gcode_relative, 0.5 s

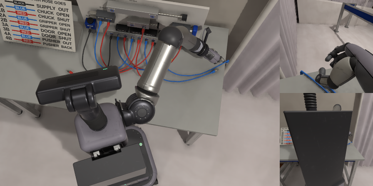R 281 -630 928, 23 -57 -79, -93 -38 0, 10, tips 14 23 91, 15 56 92, 6 36 62, -8 34 56. Base. Camera -205 -97 2281, 29 -7 -95, -29 -96 -2

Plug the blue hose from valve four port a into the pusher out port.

G91 G1 X-1.9 Y-32.8 Z-81.7 A-0.1 B-0.3 C-4.3 S10.3
